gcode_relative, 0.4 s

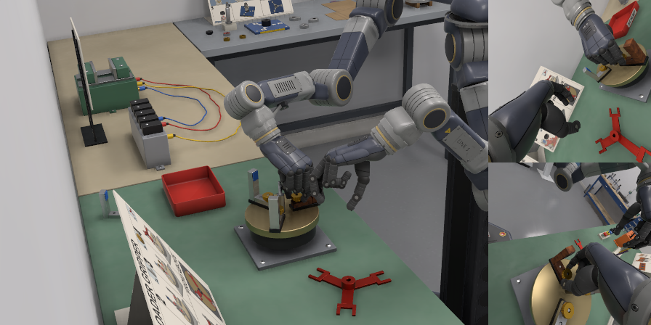R 480 171 959, 0 0 -100, -58 82 0, 11, tips 14 28 125, 16 65 125, 7 43 70, -10 40 63, -21 40 57. L 471 361 1042, 33 13 -93, -83 51 -23, 42, tips 15 -18 125, 24 -76 125, 6 -75 125, -10 -40 66, -21 -39 59. Base. Camera 921 1373 1673, -24 -87 -44, -95 30 -8

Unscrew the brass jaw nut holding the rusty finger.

T1 G91 G1 X0.0 Y0.0 Z0.0 A0.0 B0.0 C0.0 S0.0
T1 M100 (thumb) -3.6 5.8 -0.7
T1 M100 (index) 3.3 -6.0 -1.8
T2 G91 G1 X0.0 Y0.0 Z0.0 A0.0 B0.0 C0.0 S42.2
